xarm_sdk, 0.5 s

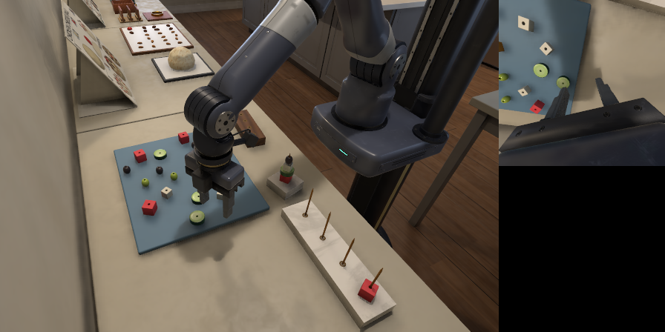R 571 146 99, 0 0 -100, -47 88 0, 54. Base. Camera 714 554 590, -35 -66 -66, -90 43 5
arm.set_servo_cartesian([571.5, 146.2, 98.9, 179.7, -0.1, -151.7])
arm.set_gripper_position(415)
base.move(0.0, 0.0, 0.0)

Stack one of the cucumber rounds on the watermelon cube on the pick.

arm.set_servo_cartesian([605.9, 101.2, 54.6, 180.0, 0.0, -151.7])
